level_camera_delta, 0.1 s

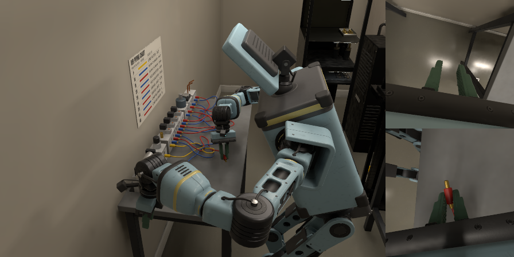R 116 848 1258, 4 95 -30, -99 -1 -16, 13. L -170 728 739, -17 98 4, 22 0 98, 28. Base. Camera 916, -2 48 88, 100 4 0

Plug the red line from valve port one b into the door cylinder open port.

R465496481498525500487 L500500500 B500500500
